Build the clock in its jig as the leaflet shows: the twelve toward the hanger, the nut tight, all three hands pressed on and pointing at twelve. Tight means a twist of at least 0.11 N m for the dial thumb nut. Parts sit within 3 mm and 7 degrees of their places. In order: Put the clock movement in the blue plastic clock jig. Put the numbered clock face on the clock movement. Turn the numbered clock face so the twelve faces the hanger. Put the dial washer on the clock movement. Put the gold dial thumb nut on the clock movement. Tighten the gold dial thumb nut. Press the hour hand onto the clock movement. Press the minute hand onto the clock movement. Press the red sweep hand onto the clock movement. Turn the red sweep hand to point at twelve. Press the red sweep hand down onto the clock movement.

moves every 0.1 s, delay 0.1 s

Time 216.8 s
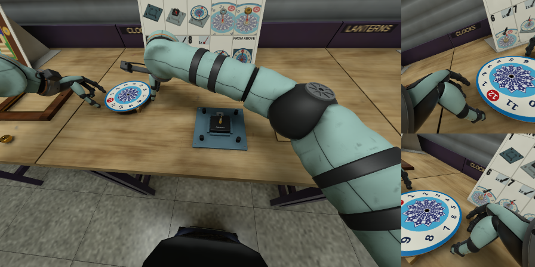C557 R458577349460592494492503600047t513502605i518577605m504546597e542543288 L411578340542590505521496402037t513498605i518423605m505473571e373528245

Rm500491492 Lm500500499
Rm500492491
Rm500492491
R502498498500501502500m500493491e501499500 L500498499501501499500
R502498497500501504500m500495492 L500498500501502497500
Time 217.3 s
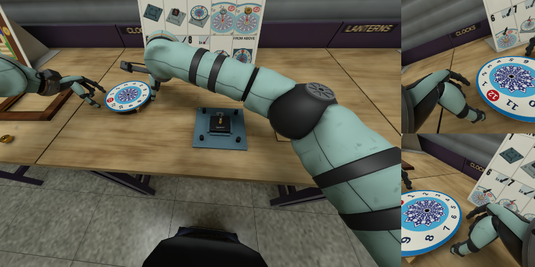C557 R458577349460592494492503600040t513502604i518577605m504531584e542543288 L411578340542590505521496402038t513498605i518423605m505472569e373528245

R502498496500502506500m500498494 L500499501501502494500
R502499495499503508500m500500495 L500500502500503492500
R503499494499504510500m500500496 L500500503500505491500
R502500493499505511500m500501496 L500500503501505489500
R502500493499505511500m500501496 L500501503501505488500
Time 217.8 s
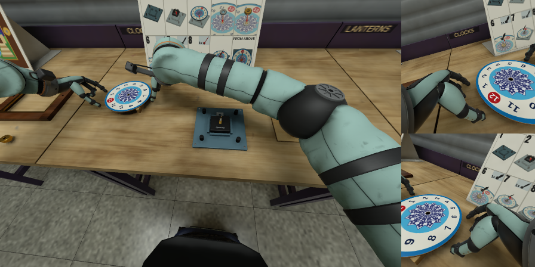C557 R458578347449586496497503600038t513502604i518577605m504527574e548545289 L411578341553585503515495401037t513498605i518423605m505472569e373530246

R502500493499505512500m500501497 L500500503502505488500
R502500494499505512500 L501500503501505488500
R502501494500505512500 L501500503500505489500
R500502494500505512500 L502501503500505489500
R499503494500505512500 L503503503500505488500
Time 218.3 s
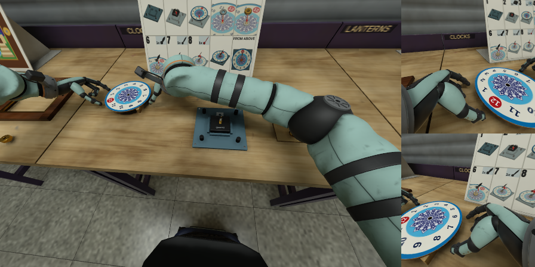C557 R458578344431572501506504600038t513502604i518577605m504528570e556552289 L411579343571571499504494400037t513498605i518423605m505472569e372538249

R498503495500505510500e503515498 L502503503500505489500e503532511
R497503496501504509500 L502502502500504492500e504532510
R498502497501503507500 L503501501500502494500
R500501497500502504500 L503500500500501496500
R501499498500501502500 L501498499500501498500
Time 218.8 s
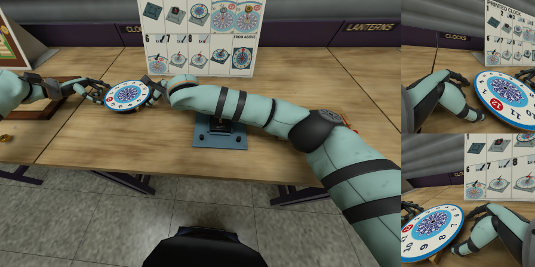C557 R457579342420559507513506599038t513502604i518577605m504528570e558559288 L413580345582557492495494400037t513498605i518423605m505472569e373551252

R501498498
hold
hold
hold
hold
R500499499 L502498498e502509503
